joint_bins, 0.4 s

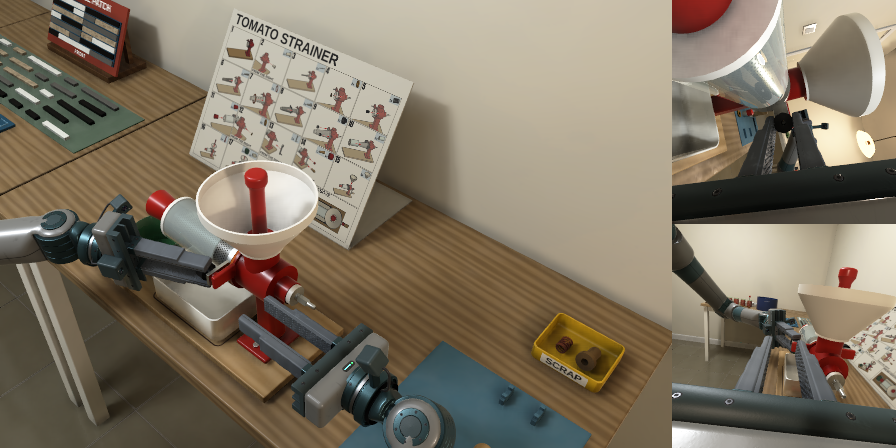R joints 17 30 -15 117 -68 65 -55, 487 -54 218, 0 100 -1, 100 0 0, 35. L joints 15 52 -35 119 135 -24 1, 521 107 172, 36 -93 4, -11 0 99, 25. Torso joints 704. Base. Camera 93 -508 888, 58 49 -65, 65 -76 2

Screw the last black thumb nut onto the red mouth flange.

128 128 128 128 128 128 128 69 125 126 131 127 128 127 125 79 128 128 128 128
